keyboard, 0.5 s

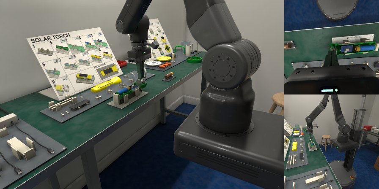R -20 291 854, 0 100 0, -60 0 -80, 1. Base. Camera 370, -2 41 91, 100 5 0

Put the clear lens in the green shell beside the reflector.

> d1 f1 z12
